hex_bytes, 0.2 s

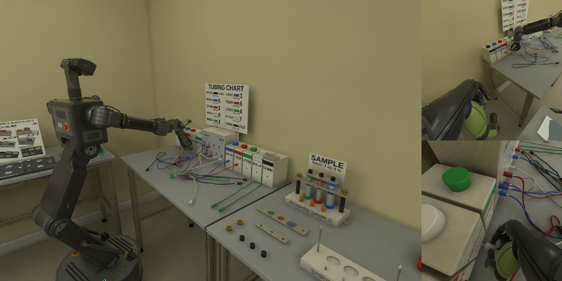R -164 551 1660, 11 82 57, 56 42 -72, 2, tips 18 34 106, 19 56 108, 6 45 63, -10 43 56, -22 42 51. L -810 376 1827, 14 90 -41, -95 0 -32, 17, tips 17 -25 106, 17 -70 108, 6 -43 74, -10 -41 66, -21 -39 60. Base. Camera 1445, 0 28 96, 100 1 0

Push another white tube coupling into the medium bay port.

8437F881D800800800FFF800800800800800800800800800800800800800800800800800800800800800D24800800800800800800800800800800800800800800800800800800
